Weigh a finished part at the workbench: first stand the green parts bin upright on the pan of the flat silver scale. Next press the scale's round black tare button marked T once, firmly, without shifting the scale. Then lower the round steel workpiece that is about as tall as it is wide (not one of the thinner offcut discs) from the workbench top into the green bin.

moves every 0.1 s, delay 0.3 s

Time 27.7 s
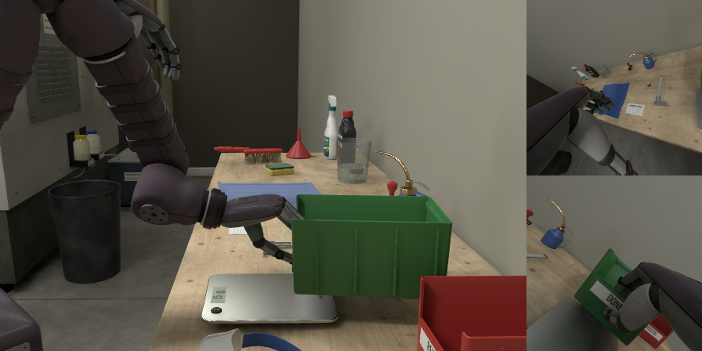C513 R514580442559580504580441512000t516535639i521551641m504546640r487544636l472550621e436474393 L443506495500600500430500429114t515524637i521391641m504391641r487390636l472389618e335468494

R468505516499510500500t498528489l500498499
R478508512499507499500
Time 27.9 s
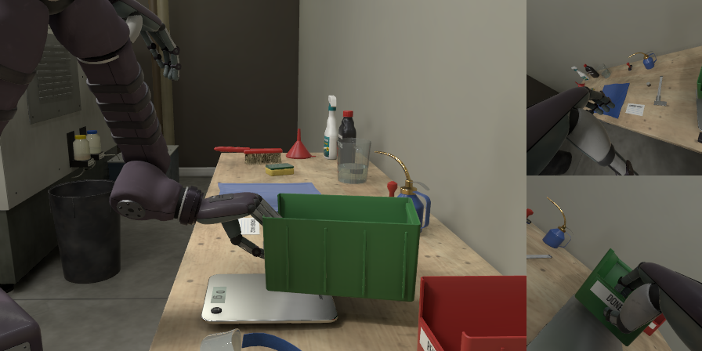C513 R502580446560580499580441506000t516535639i520551641m504546640r487544636l472549621e436474397 L443506495500600500430500429114t515524637i521391641m504391641r487390636l472389618e335468494

R486511508499504499500
R493513503500502499500
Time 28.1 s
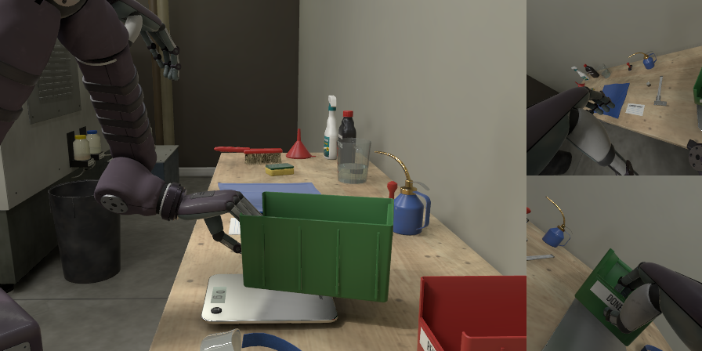C513 R495580449559581495581441500000t516535639i520551641m504546640r487544636l472549621e438475401 L443506495500600500430500429114t515524637i521391641m504391641r487390636l472389618e335468494

R496514501
R498513500
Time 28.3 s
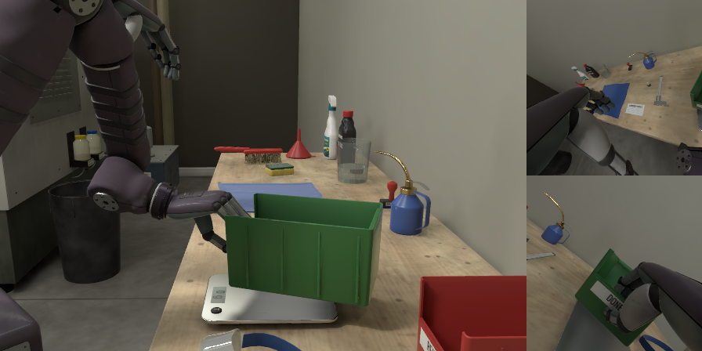C513 R491582452558581492581441496000t516535639i520551641m504546640r487544636l472549620e440477406 L443506495500600500430500429114t515524637i521391641m504391641r487390636l472389618e335468494

R498511500
R499506500
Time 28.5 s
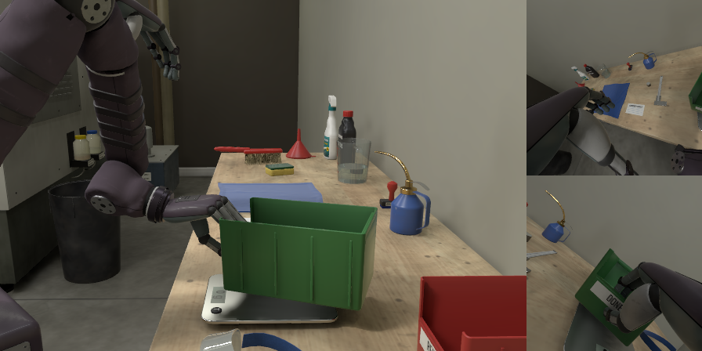C513 R489584453558581491581442495000t516535639i520551641m504546640r487544636l472549620e442479409 L443506495500600500430500429114t515524637i521391641m504391641r487390636l472389618e335468494

hold
Rt497528488
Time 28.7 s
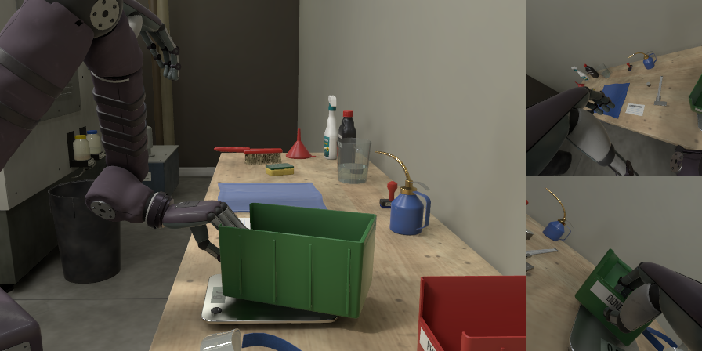C513 R489587453558581491581442495000t516535639i520551641m504546640r487544636l472549620e444480411 L443506495500600500430500429114t515524637i521391641m504391641r487390636l472389618e335468494

hold
hold
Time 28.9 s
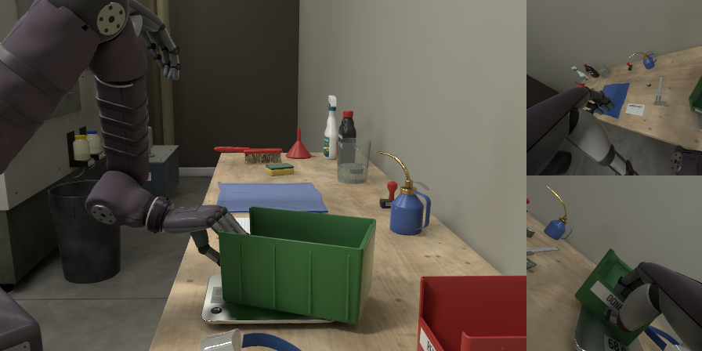C513 R489588453558581491581442495000t516535639i520551641m504546640r487544636l472549621e445482413 L443506495500600500430500429114t515524637i521391641m504391641r487390636l472389618e335468494

R499500500499501500500t498514495i500491496m500496498r501498499l500499500
Rt501500500i500499500m500499500r500499500l500499500
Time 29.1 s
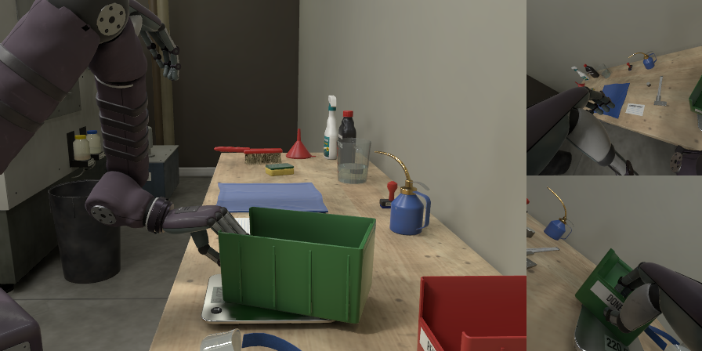C513 R489589453558581491581442494000t516535639i520551641m504546640r487544636l472549621e445482413 L443506495500600500430500429114t515524637i521391641m504391641r487390636l472389618e335468494

Rt500498500i500502500m500502500r500502500l500502500
Rt500496500i499504500m500504500r500504500l500505500
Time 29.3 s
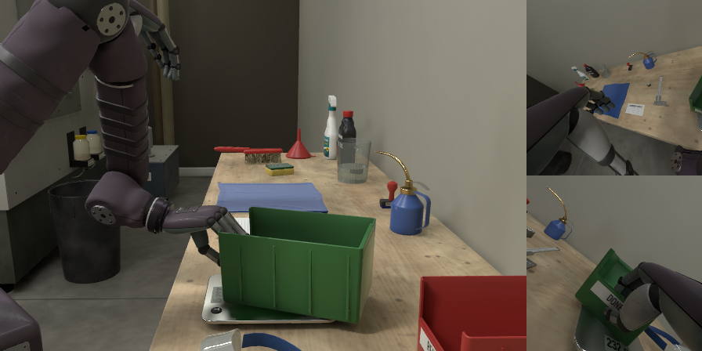C513 R489589453558581491581442494000t516535639i520551641m504546640r487544636l472549621e445482413 L443506495500600500430500429114t515524637i521391641m504391641r487390636l472389618e335468494

Rt499490500i500510499m500507498r500516499l500513500
Rt499488500i500511499m500513499r501512499l501509500
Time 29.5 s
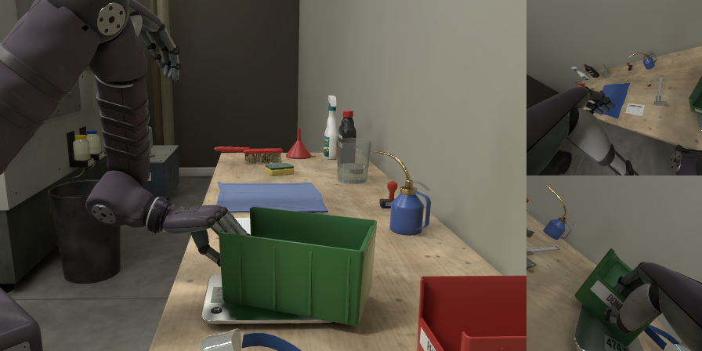C513 R489589453557581491581442494000t516534639i521552641m504547641r487544637l472549621e445482413 L443506495500600500430500429114t515524637i521391641m504391641r487390636l472389618e335468494

R499499499t499494500i501504500m500510500r501510500l500508500
Rm500505501r500504500
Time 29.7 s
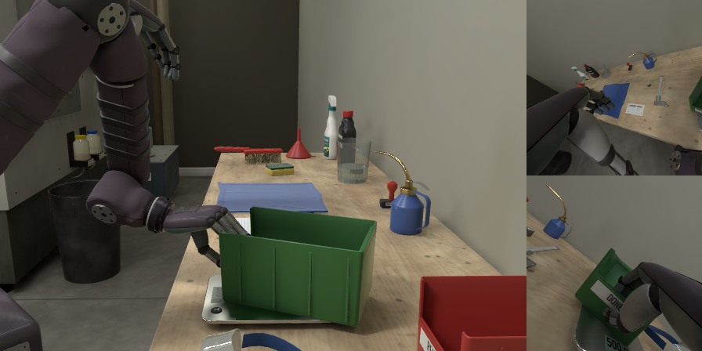C513 R489589453557581490581442494005t516532639i520554641m504549641r487546636l472551621e445482413 L443506495500600500430500429114t515524637i521391641m504391641r487390636l472389618e335468494

R499496499t500501500l500502500
R499489500i500499500r500501500
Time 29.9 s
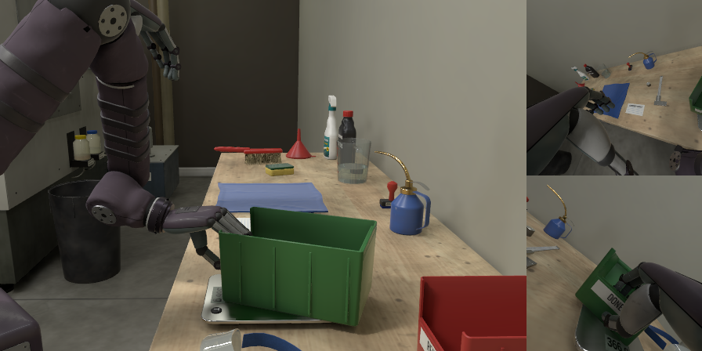C513 R489589453558581490581442494020t515524639i520562640m504555639r487557636l472560621e445482413 L443506495500600500430500429114t515524637i521391641m504391641r487390636l472389618e335468494

R499478500
R499466500
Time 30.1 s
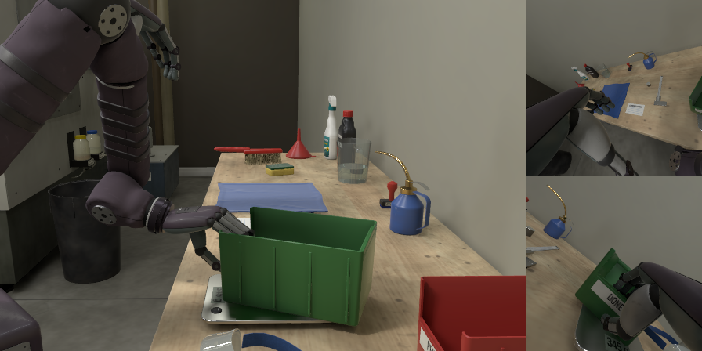C513 R489589453558581490581442494024t515522639i521562641m504560640r488560636l472562621e445482413 L443506495500600500430500429114t515524637i521391641m504391641r487390636l472389618e335468494

R496457500
R490452503
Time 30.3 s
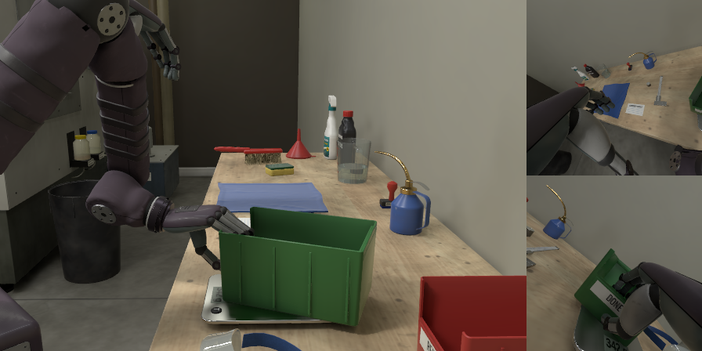C513 R489588453558581490581442494023t515523639i521561641m504561640r487561636l472564621e444481412 L443506495500600500430500429114t515524637i521391641m504391641r487390636l472389618e335468494

R481453502501500503500
R472457498502502507500
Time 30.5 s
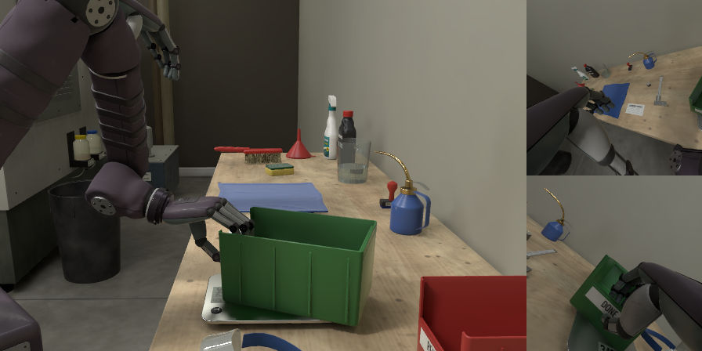C513 R489584453558581490581442494023t515523639i521561641m504561640r488561636l472564621e441478409 L443506495500600500430500429114t515524637i521391641m504391641r487390636l472389618e335468494

R469465490503504513500
R471475483504506517500
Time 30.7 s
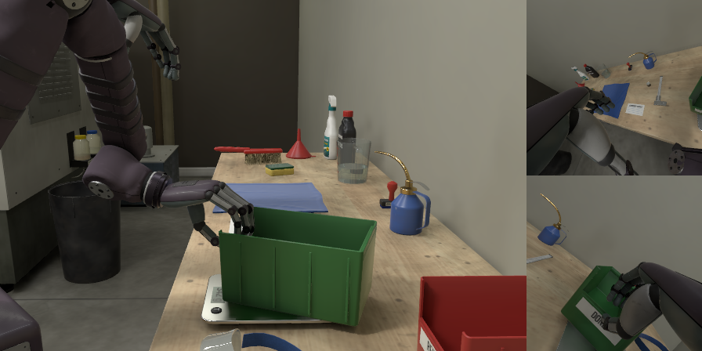C513 R488575453558581490581442494023t515523639i521561641m504561640r488561636l472564621e436474403 L443506495500600500430500429114t515524637i521391641m504391641r487390636l472389618e335468494

R476484478505507520500
R478488475506507521500
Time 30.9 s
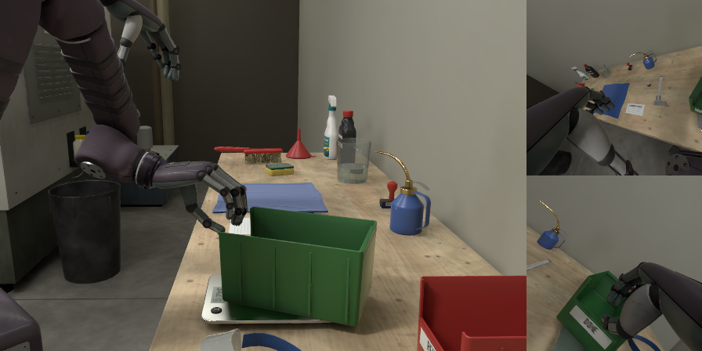C513 R485569453556582490582443494023t515523639i521561641m504561640r488561636l472564621e429470397 L443506495500600500430500429114t515524637i521391641m504391641r487390636l472389618e335468494

R479489474506507522500
R479488474506507522500
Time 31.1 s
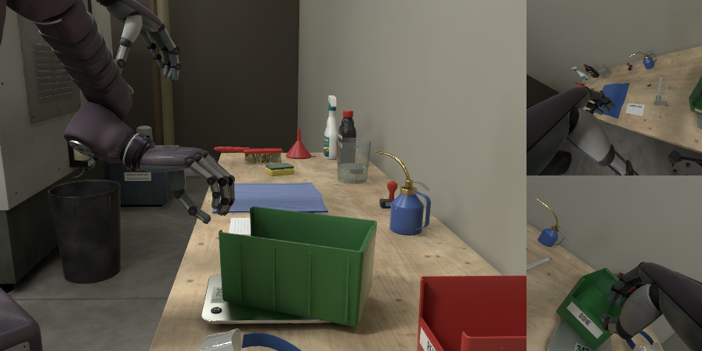C513 R478562451547588491587452489023t515523639i521561641m504560640r488561636l472564621e422468389 L443506495500600500430500429114t515524637i521391641m504391641r487390636l472389618e335468494

R479489475506507522500
R480489475506507522500
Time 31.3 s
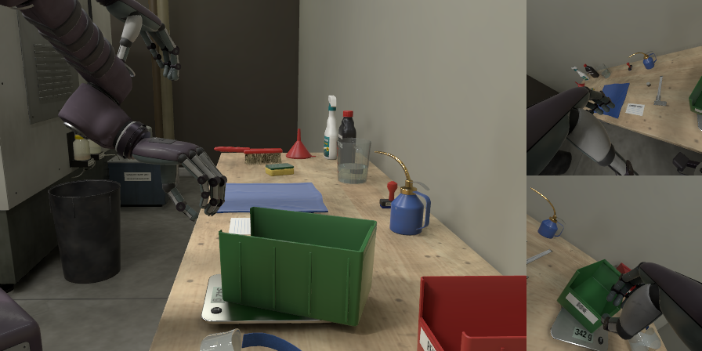C513 R474561447536593492592463484023t515523639i521561641m504560640r488561636l472564621e415466381 L443506495500600500430500429114t515524637i521391641m504391641r487390636l472389618e335468494

R480490475506507521500
R482491476505506519500
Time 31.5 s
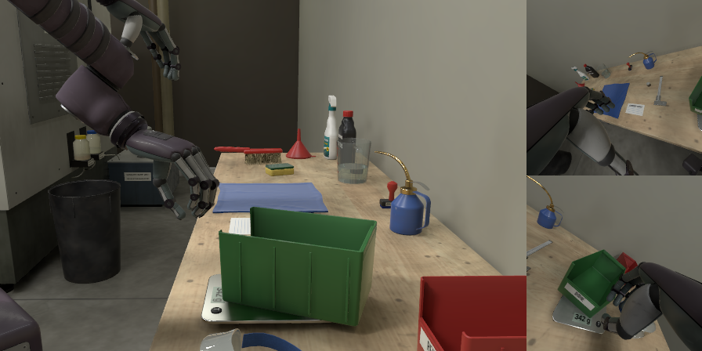C513 R469559442523597495595476479023t515523639i521561641m504560640r488561636l472564621e408466374 L443506495500600500430500429114t515524637i521391641m504391641r487390636l472389618e335468495

R484492481504505516500
R488494486503503512500
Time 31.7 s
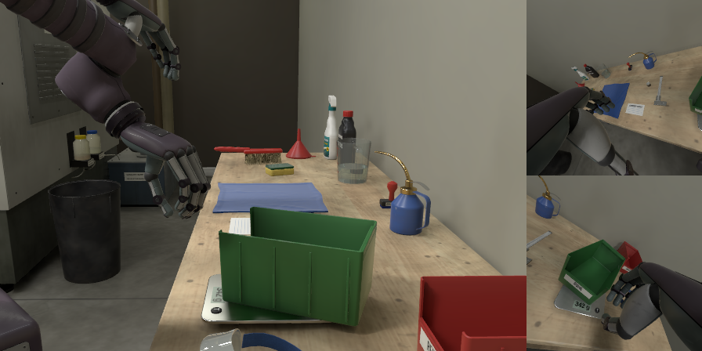C513 R465558438510599498596490474023t515523639i521561641m504560640r488561636l472564621e402467369 L443506495500600500430500429114t515524637i521391641m504391641r487390636l472389618e335468495

R492496492502502508500
hold
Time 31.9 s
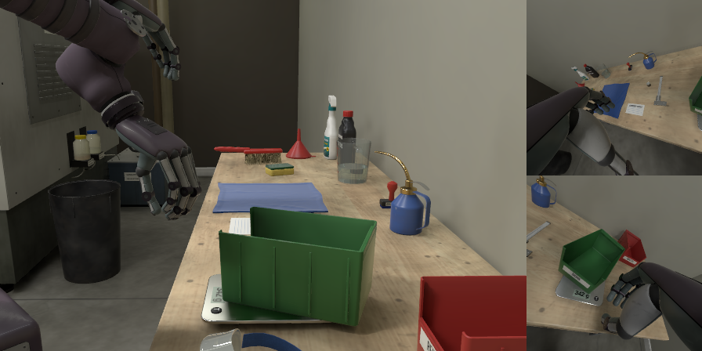C513 R461556434498600501595502470023t515523639i521561641m504560640r488561636l472564621e397468364 L443506495500600500430500429114t515524637i521391641m504391641r487390636l472389618e335468495

R498499498
hold
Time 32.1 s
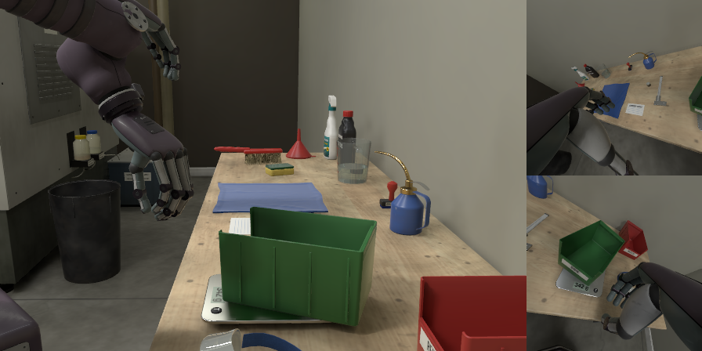C513 R459555432490599504594510468023t515523639i521561641m504560640r488561636l472564621e394469362 L443506495500600500430500429114t515524637i521391641m504391641r487390636l472389618e335468495

hold
hold
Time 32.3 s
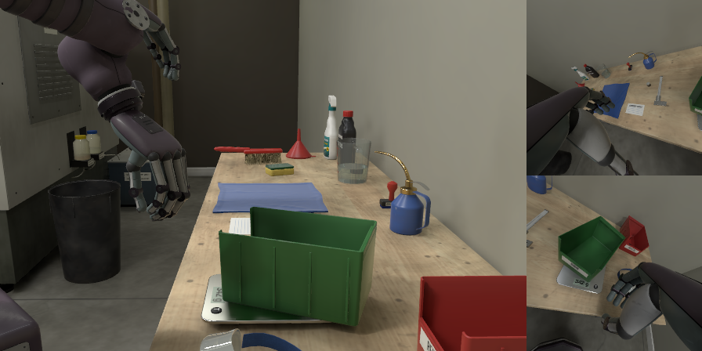C513 R458555431487599505593514467023t515523639i521561641m504560640r488561636l472564621e394469361 L443506495500600500430500429114t515524637i521391641m504391641r487390636l472389618e335468495

hold
hold
R499500500
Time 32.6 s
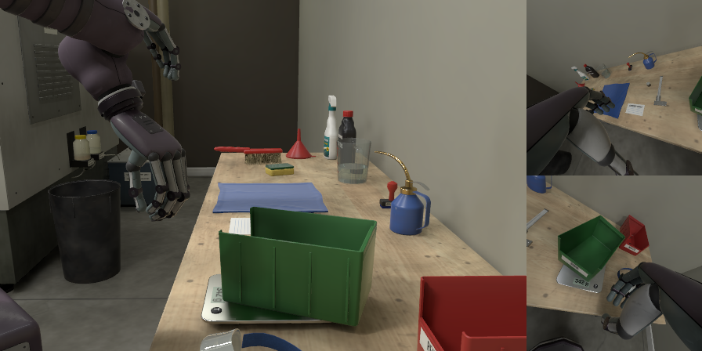C513 R458555431487599505593514467023t515523639i521561641m504560640r488561636l472564621e393469361 L443506495500600500430500429114t515524637i521391641m504391641r487390636l472389618e335468495

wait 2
Rt505503501i500505501m500501501
Rt531517498i502531503m500517506r499506503l500501500
Rt554540484i504564494m499551508r498531506l498512502
Rt551560465i505578476m500587488r496570496l495532500
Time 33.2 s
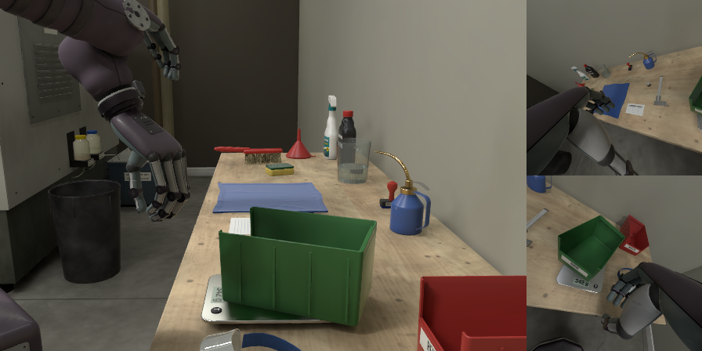C513 R458555431487599505593514467023t515523639i521561641m504561640r488561636l472564621e394469361 L443506495500600500430500429114t515524637i521391641m504391641r487390636l472389618e335468495

Rt520568452i503556473m501582472r496583476l489558484
Rt492554459i501526481m501551469r497558471l489554476
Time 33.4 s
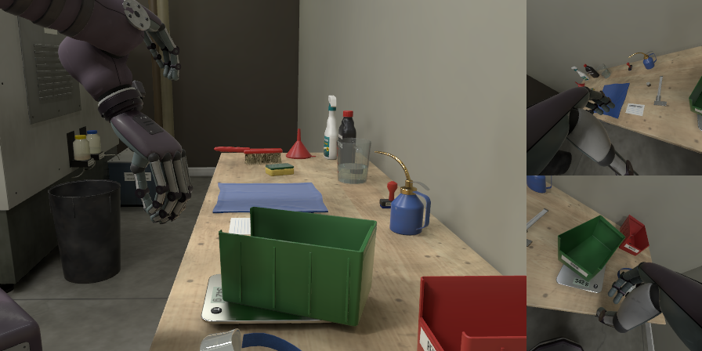C513 R458555431487599505593514467030t538534639i522584644m504573646r487566638l472565621e394469361 L443506495500600500430500429114t515524637i521391641m504391641r487390636l472389618e335468495

Rt482530478i500509491r499525480
Rt492509493i501502498m500504496l498509492
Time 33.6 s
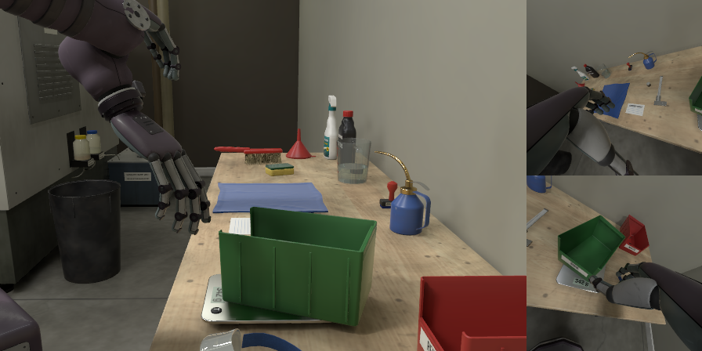C513 R458555431487599505593514467049t578576614i526640627m503638641r484619639l469590622e394469361 L443506495500600500430500429114t515524637i521391641m504391641r487390636l472389618e335468495

Rt495496507i502492508m500468522r501489509l500499500
Rt492487516i503482515m501399523r503438528l502470518
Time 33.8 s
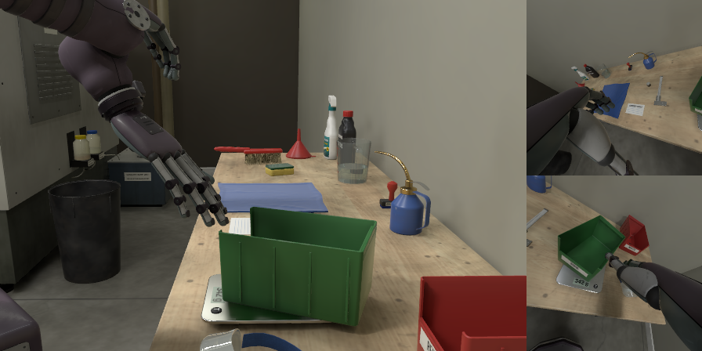C513 R458555431487599505593514467034t571612585i526654616m504668619r482656616l460630603e394469361 L443506495500600500430500429114t515524637i521391641m504391641r487390636l472389618e335468495

Rt483480519i502470521m501370471r507383499l511418511
Rt475479514i501475515m501411424r508392438l517404468
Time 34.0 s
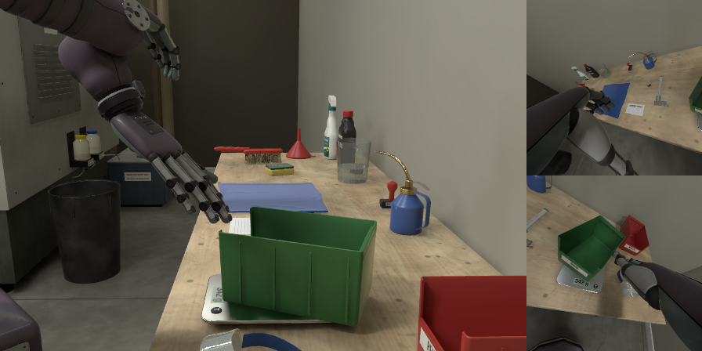C513 R458555431487599505593514467030t565616583i527655615m504668619r482659613l459633600e394469361 L443506495500600500430500429114t515524637i521391641m504391641r487390636l472389618e335468495

Rr508445427l515439439
Rt490496500i500492503r501492459l507484455
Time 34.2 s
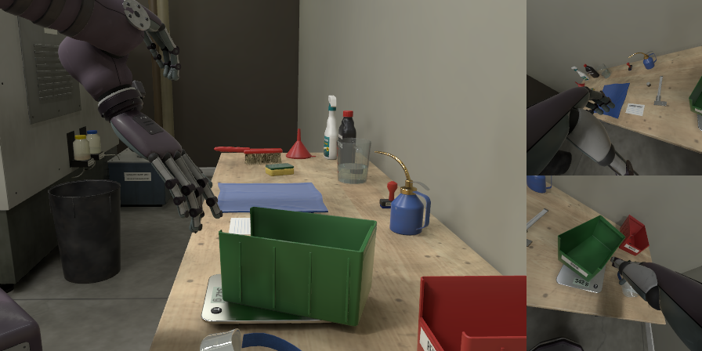C513 R458555431487599505593514467007t560611592i529645624m504620645r483634631l460623607e394469361 L443506495500600500430500429114t515524637i521391641m504391641r487390636l472389618e335468495

Rt498497500i500496502m500500497
Rm500500498r500500497l500501494
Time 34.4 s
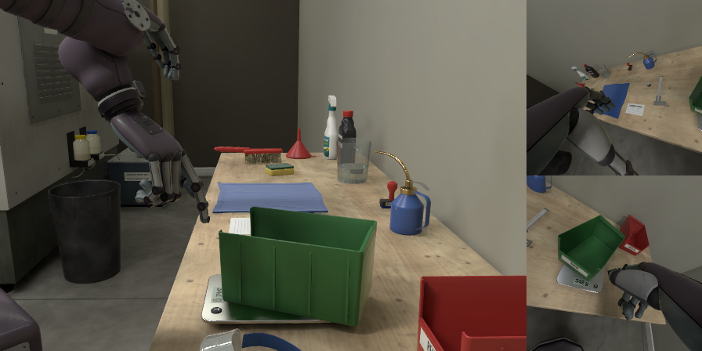C513 R458555431487599505593514467000t540594605i530623638m505530580r492528587l475533589e394469361 L443506495500600500430500429114t515524637i521391641m504391641r487390636l472389618e335468495

R500503499r500500497l500502495
R501508499r500502495l500501497
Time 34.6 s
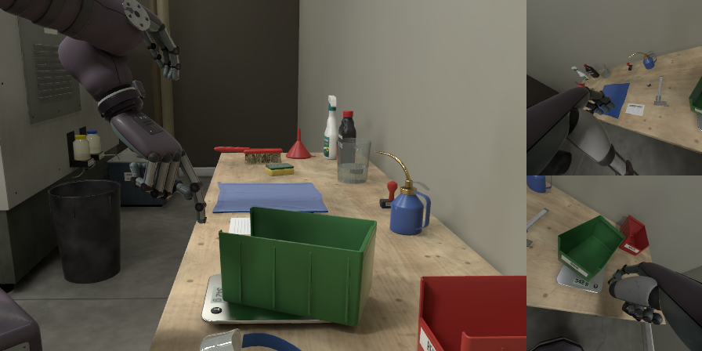C513 R458555431487599505593514467000t535592605i530619639m505531569r492527567l479529561e394469361 L443506495500600500430500429114t515524637i521391641m504391641r487390636l472389618e335468495

R503517499t499499500
R504528500
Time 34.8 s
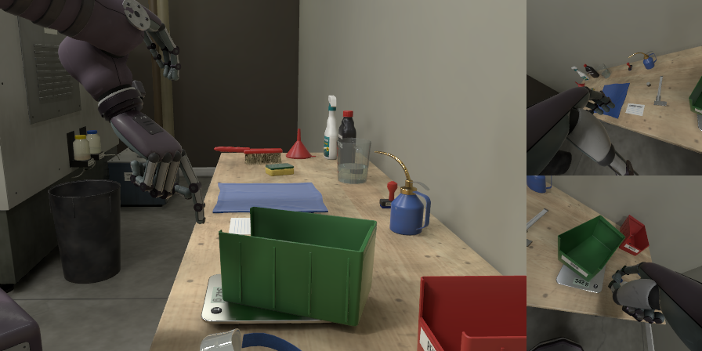C513 R458555431487599505593514467000t535590605i529618640m505531569r491527566l479529559e394469361 L443506495500600500430500429114t515524637i521391641m504391641r487390636l472389618e335468495

R506540500
R508550499
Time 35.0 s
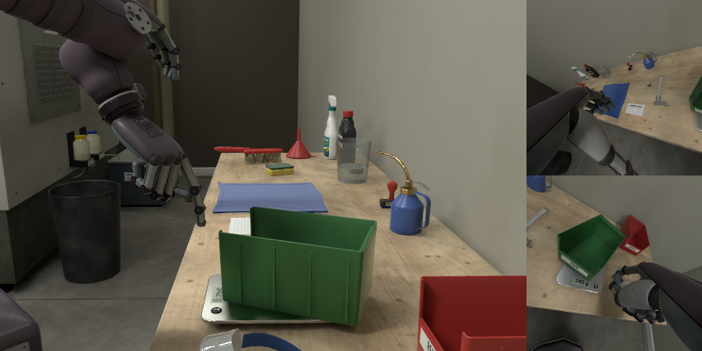C513 R458556431487599505593514467000t535589606i529618640m505531567r491528563l479530556e394469361 L443506495500600500430500429114t515524637i521391641m504391641r487390636l472389618e335468495

R509552499
R508549499
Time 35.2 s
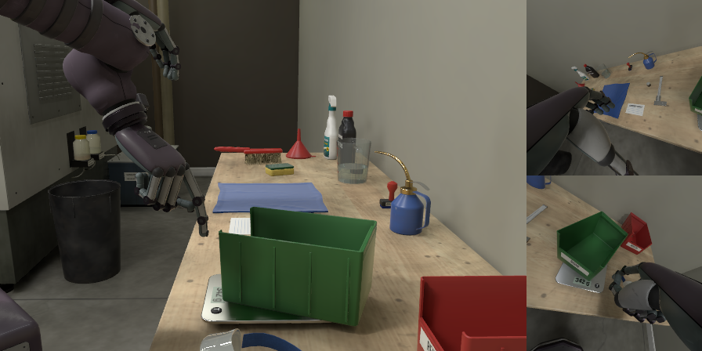C513 R459562431487599505593514467000t534588606i529618640m505531567r491529561l479530556e396469363 L443506495500600500430500429114t515524637i521391641m504391641r487390636l472389618e335468495

R505542499500499499500
R502536499
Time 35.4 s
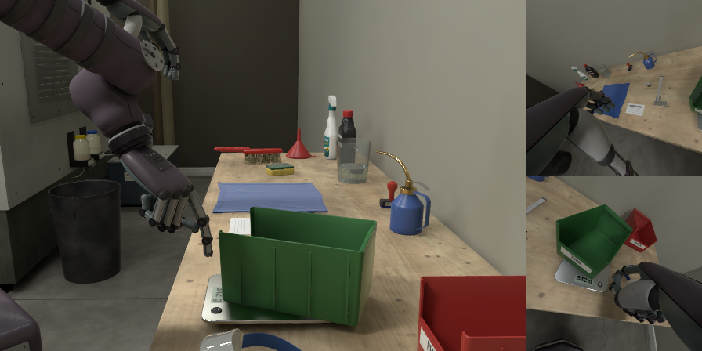C513 R461571430486599504593514467000t534588606i529617640m505531567r491529561l479530556e400468366 L443506495500600500430500429114t515524637i521391641m504391641r487390636l472389618e335468495

R500528499
R499521500
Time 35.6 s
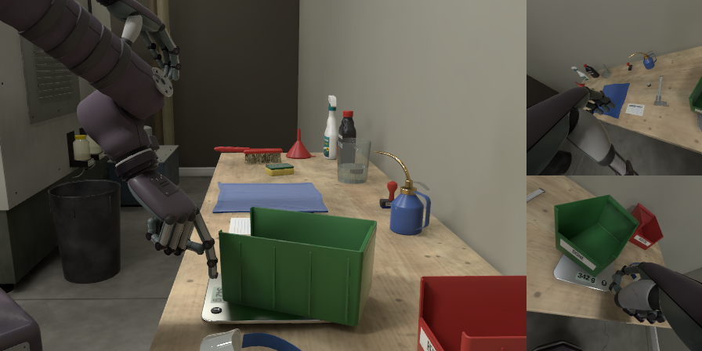C513 R463580430486599504593514467000t534588606i529617640m505531567r491529561l479530556e406467371 L443506495500600500430500429114t515524637i521391641m504391641r487390636l472389618e335468495

R499514500
R499510500
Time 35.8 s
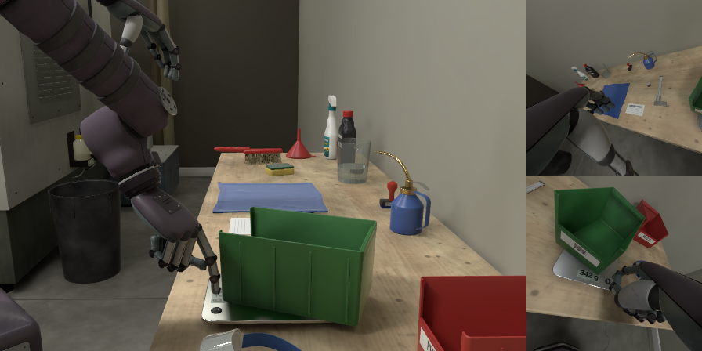C513 R463586430487599504594514468000t534588606i529617640m505531567r491529561l479530556e411467374 L443506495500600500430500429114t515524637i521391641m504391641r487390636l472389618e335468495

R499508499
R499508499
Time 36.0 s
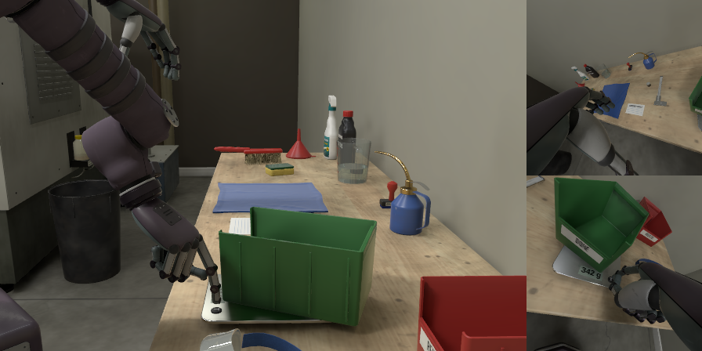C513 R463590430487599504594514468000t534588606i529617640m505531567r491529561l479530556e415467377 L443506495500600500430500429114t515524637i521391641m504391641r487390636l472389618e335468495

R499506499
hold
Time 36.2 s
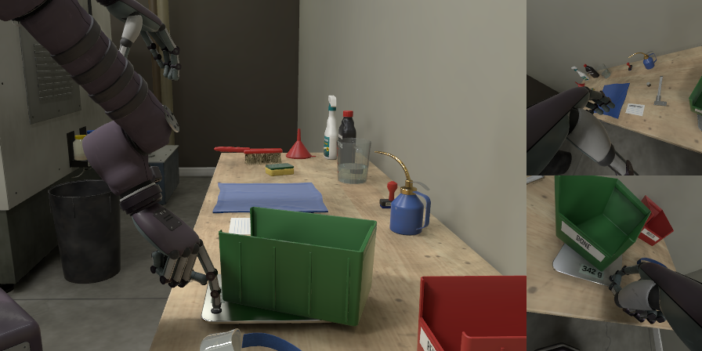C513 R463591430487599504594514468000t534588606i529617640m505531567r491529561l479530556e417468378 L443506495500600500430500429114t515524637i521391641m504391641r487390636l472389618e335468495

R498503500
hold
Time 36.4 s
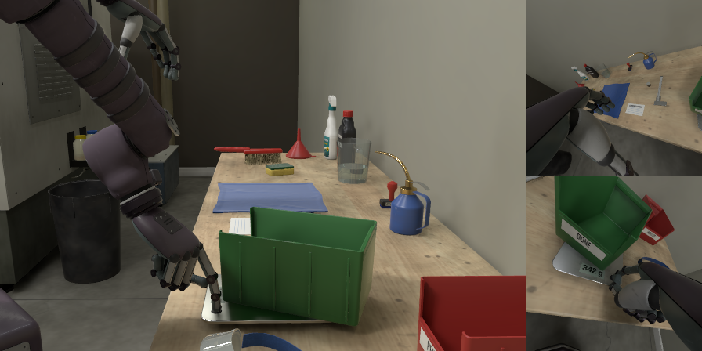C513 R463592430487599504594513468000t534588606i529617640m505531567r491529561l479530556e418468379 L443506495500600500430500429114t515524637i521391641m504391641r487390636l472389618e335468495

R499500500
R499495499
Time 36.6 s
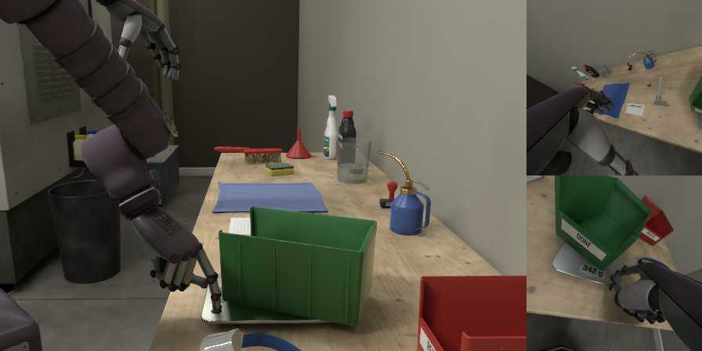C513 R463593430488599504594512468000t534588606i529617640m505531567r491529561l479530556e418468379 L443506495500600500430500429114t515524637i521391641m504391641r487390636l472389618e335468495

R499485499
R499473499
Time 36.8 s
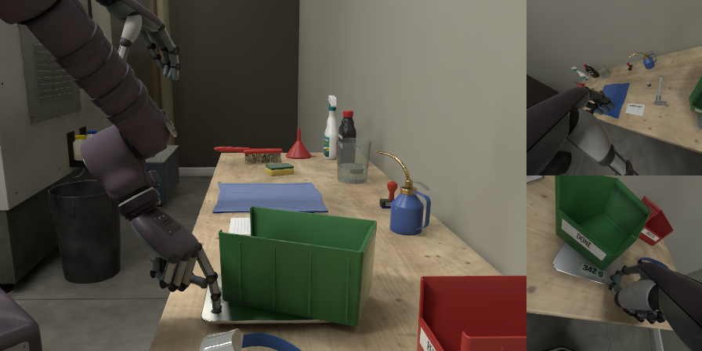C513 R463593430489599504594512468000t534588606i529618640m505531567r491529561l479530556e418468379 L443506495500600500430500429114t515524637i521391641m504391641r487390636l472389618e335468495

R497462500 L498499499
R495452500
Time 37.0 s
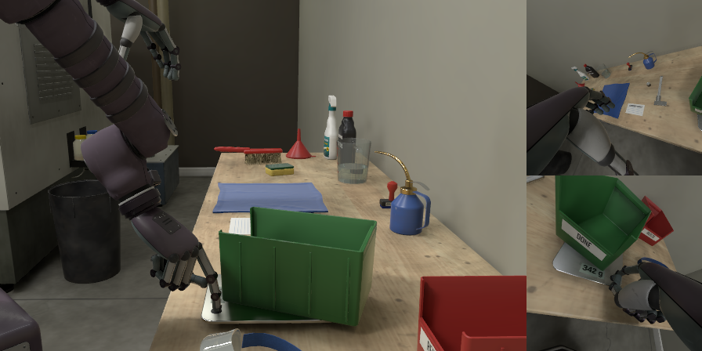C513 R463592430488599504594513468000t534588606i529618640m505531567r491529561l479530556e418468379 L443506495500600500430500429114t515524637i521391641m504391641r487390636l472389618e335468495

R493446500
R492443500e461503474
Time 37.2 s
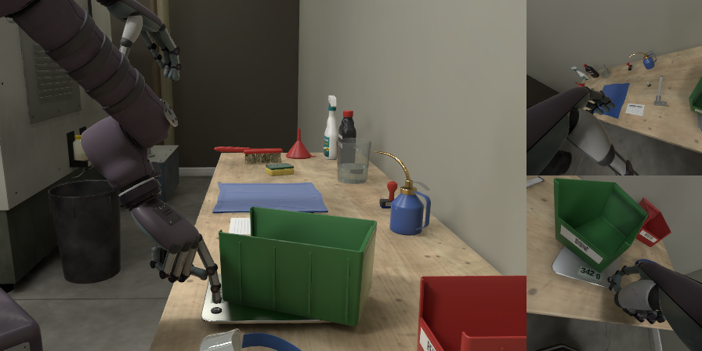C513 R463587430488599504594513468000t534588606i529617640m505531567r491529561l479530556e415467377 L443506495500600500430500429114t515524637i521391641m504391641r487390636l472389618e335468495

R491446499
R492452499
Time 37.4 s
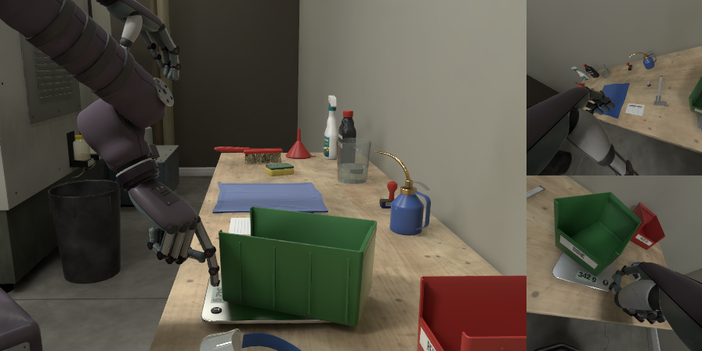C513 R463579430488599504594513468000t534588606i529617640m505531567r491529561l479530556e409467372 L443506495500600500430500429114t515524637i521391641m504391641r487390636l472389618e335468494

R493462500
R495473500
